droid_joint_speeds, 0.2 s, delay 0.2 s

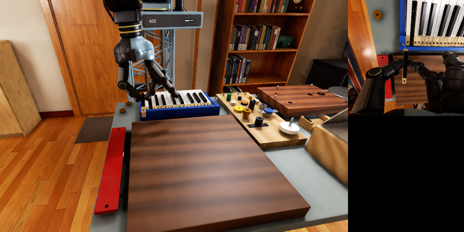R joints 35 42 9 114 -1 25 -101, 596 -246 93, 3 9 -100, 27 96 10, 5, tips 0 -16 176, 30 99 175, 0 12 178, -30 106 172. Torso joints 580. Camera 1136 -387 337, -78 37 -51, 42 91 1

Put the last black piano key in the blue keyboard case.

[0.05, -0.14, 0.03, 0.50, -0.03, -0.35, 0.01, 1.00, 0.000, 0.000, 0.000, 0.000, 0.000, 0.000, 0.000, 0.000, 0.000, 0.000, 0.000, 0.000, 0.000]
